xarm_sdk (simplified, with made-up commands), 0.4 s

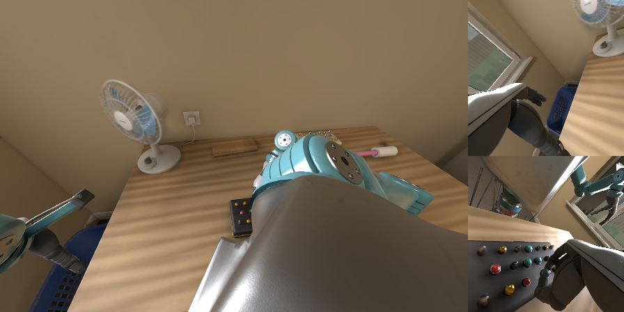R 153 -409 69, 2 6 -100, 41 91 6, 5, tips 18 32 106, 18 60 108, 7 45 63. L 471 -43 225, 0 0 -100, -100 0 0, 96, tips 15 12 123, 21 -106 124, 4 -106 125. Base. Head -68 42. Camera 123 -78 562, 28 -69 -67, -93 -38 0
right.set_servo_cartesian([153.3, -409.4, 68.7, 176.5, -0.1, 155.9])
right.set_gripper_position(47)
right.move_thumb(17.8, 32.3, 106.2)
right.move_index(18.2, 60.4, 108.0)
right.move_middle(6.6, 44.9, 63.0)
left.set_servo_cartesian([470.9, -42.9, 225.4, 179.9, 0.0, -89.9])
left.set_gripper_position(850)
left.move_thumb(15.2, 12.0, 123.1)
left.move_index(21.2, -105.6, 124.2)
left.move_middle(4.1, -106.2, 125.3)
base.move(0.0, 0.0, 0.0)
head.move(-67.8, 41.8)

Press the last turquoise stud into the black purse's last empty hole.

right.set_servo_cartesian([153.1, -406.9, 59.1, 176.5, -0.1, 155.8])
right.set_gripper_position(0)
right.move_thumb(18.0, 36.6, 104.3)
right.move_index(19.1, 55.3, 105.2)
right.move_middle(6.6, 44.9, 62.9)
left.set_servo_cartesian([470.7, -42.6, 225.3, 179.7, 0.0, -89.9])
head.move(-67.6, 41.9)
